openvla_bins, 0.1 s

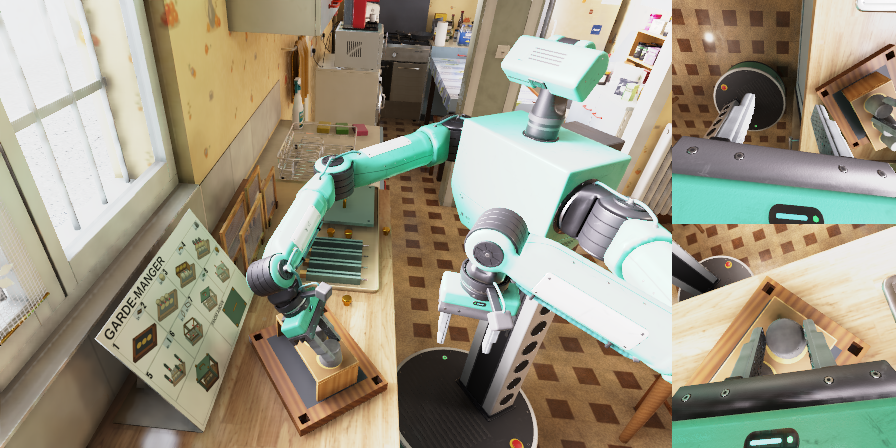R -10 256 870, 55 76 34, -24 54 -81, 42. L 214 193 693, -4 82 57, -97 -17 18, 63. Base. Camera 837, 4 -83 -56

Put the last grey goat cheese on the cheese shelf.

128 127 128 128 128 128 84 128 128 128 128 128 128 146 128 128 128
